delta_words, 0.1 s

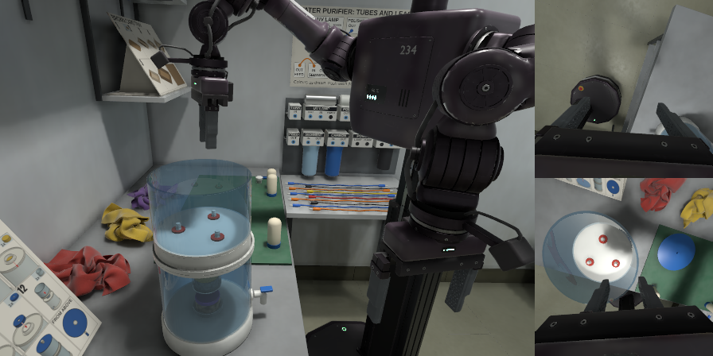R -115 155 602, -5 100 -2, -39 0 92, 47. L 210 303 320, 0 100 1, -98 0 -19, 110. Base. Camera 1322, 1 36 93, 100 -3 0

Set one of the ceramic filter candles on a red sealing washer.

R right 26 down 15 away 43 tipaway 1 ccw 9 tipright 1 open 11 L right 0 B500500500
